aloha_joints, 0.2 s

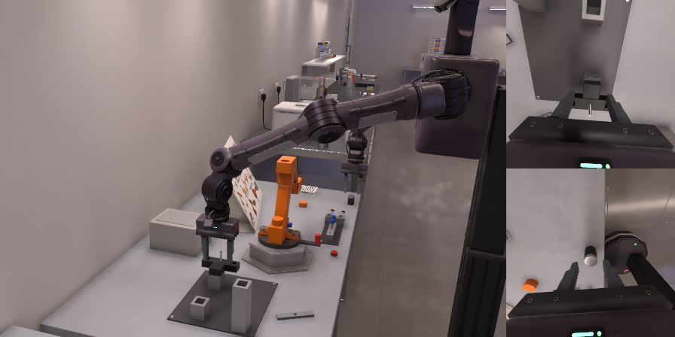R joints 32 72 -63 72 -61 9 -11, 373 -472 861, -2 26 -97, -100 -9 0, 46. L joints 78 26 -127 31 -53 31 24, 605 384 896, 0 -5 -100, 100 9 0, 60. Torso joints 879. Base. Camera 98 1473 1525, 34 -90 -29, -93 -36 4
[1.355, 0.462, -2.213, 0.546, -0.933, 0.534, 0.411, 0.54, 0.564, 1.258, -1.096, 1.260, -1.057, 0.155, -0.193, 0.41, 0.879, 0.000, 0.000, 0.000]

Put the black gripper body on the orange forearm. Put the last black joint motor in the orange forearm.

[1.334, 0.444, -2.222, 0.508, -0.919, 0.555, 0.411, 0.49, 0.563, 1.250, -1.098, 1.248, -1.054, 0.155, -0.199, 0.44, 0.879, 0.000, 0.000, 0.000]
